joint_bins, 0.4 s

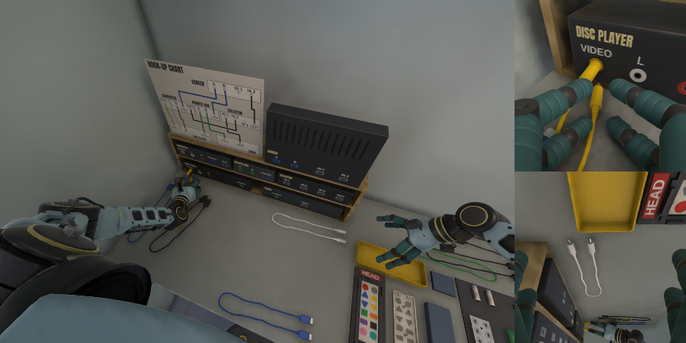R joints 63 46 -85 73 107 -62 -169, 515 -193 922, -4 50 -87, -100 -8 0, 112, tips 19 -66 131, 19 66 131, -19 66 131, -19 -66 131. L joints 16 55 -67 66 -54 -47 -124, 499 528 830, 84 44 -31, 47 -88 0, 12, tips 19 15 131, 19 -14 131, -19 -14 131, -19 13 131. Torso joints 823. Base. Head 26 49. Camera 124 34 1521, 59 29 -75, 43 -90 0

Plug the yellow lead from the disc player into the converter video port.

128 128 128 128 128 128 128 255 128 128 128 128 128 128 128 128 128 128 128 128 128 126 128 125 126 129 130 0 128 124 129 128 130 129 128 128 130 128 127 130 128 128 128 128 128 128
